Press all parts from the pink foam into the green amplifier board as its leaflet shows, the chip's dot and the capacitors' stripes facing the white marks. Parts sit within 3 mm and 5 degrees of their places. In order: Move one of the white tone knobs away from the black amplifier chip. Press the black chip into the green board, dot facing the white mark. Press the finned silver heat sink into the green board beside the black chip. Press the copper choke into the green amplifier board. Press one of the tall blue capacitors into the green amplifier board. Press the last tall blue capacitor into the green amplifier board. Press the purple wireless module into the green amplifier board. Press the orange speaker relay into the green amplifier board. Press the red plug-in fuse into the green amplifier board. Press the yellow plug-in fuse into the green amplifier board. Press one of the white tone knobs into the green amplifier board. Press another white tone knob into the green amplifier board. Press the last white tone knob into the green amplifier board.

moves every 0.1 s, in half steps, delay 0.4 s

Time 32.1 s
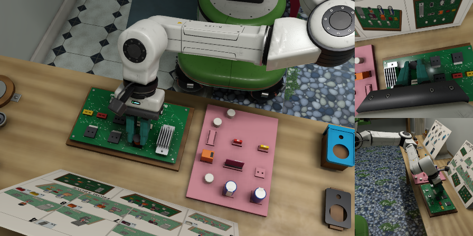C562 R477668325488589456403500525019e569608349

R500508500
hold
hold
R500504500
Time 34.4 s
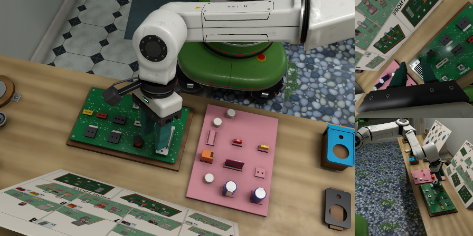C562 R490655318491594467450525583039e579585348

R550502472505586475500
R549506474507586477500
R549508474508588478500
R549510474508588481500
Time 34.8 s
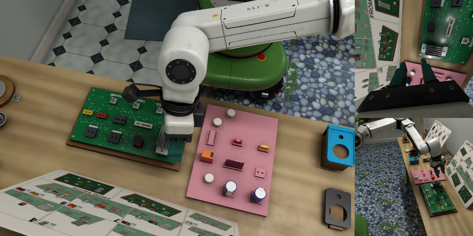C562 R501655312493597476513525596039e584576350

R550514472509588484500
R550516472510588485500
R550516472510590488500
R549516474509588489500
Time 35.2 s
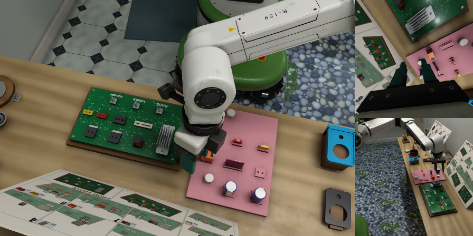C562 R511657306495599485570514570039e587573351

R545516475509580492500
R537516479508570494500
R526512485507552495500
R517510493504532498500
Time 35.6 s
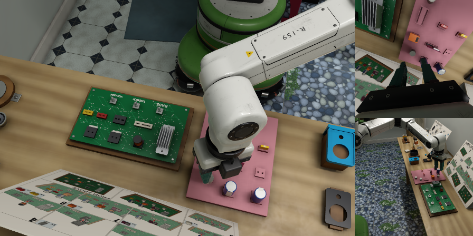C562 R522660300498600494599503515039e589575352

R508506497501514498500
R504504498
hold
hold
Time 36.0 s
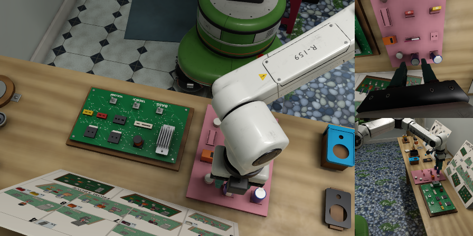C562 R527663297499600500597501477039e589578351

hold
R497508500
R497518500
R499526502
R502526501
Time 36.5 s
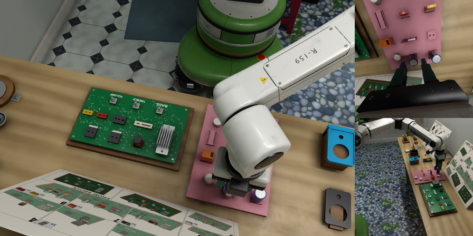C562 R528664297500600500597500475039e589578351

R500522500
R500514500500500500461
hold
hold
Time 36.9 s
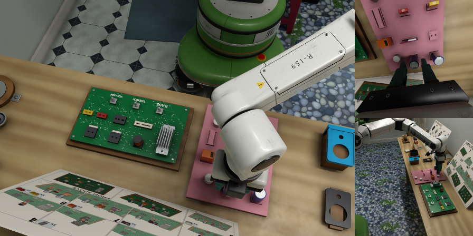C562 R528669297500600500597500475039e588581351

hold
hold
hold
hold
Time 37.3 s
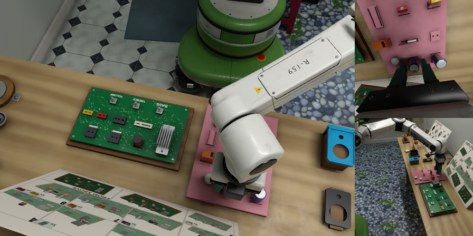C562 R528670297500600500597500475034e588582351

R500492500
R499482502
R496466502500496500500
R490456505500488500500
R474452512500470500500
